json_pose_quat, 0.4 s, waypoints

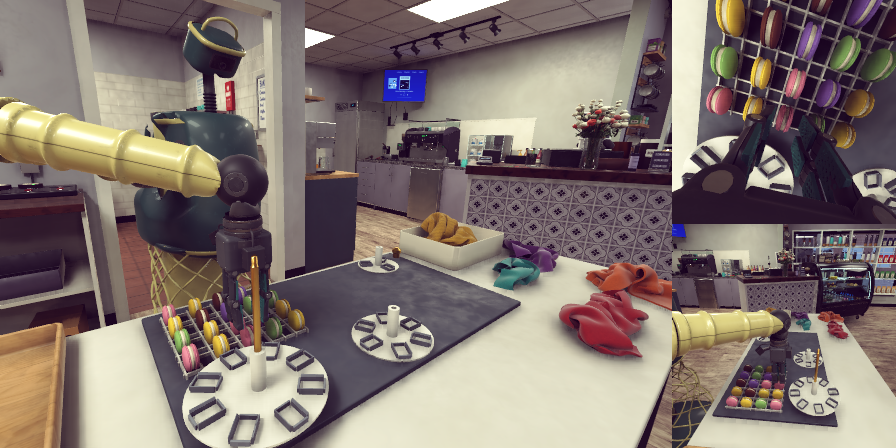R 723 -292 886, 0 0 -100, 16 99 0, 33. Camera 1190 -568 1180, -66 71 -24, 73 68 2
{"arm": {"position": [0.723, -0.292, 0.886], "rotation": [0.002, 0.081, 0.997, 0.000], "gripper": 0.033}}

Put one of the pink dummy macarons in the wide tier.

{"arm": {"position": [0.723, -0.291, 0.846], "rotation": [0.002, 0.082, 0.997, -0.001]}}
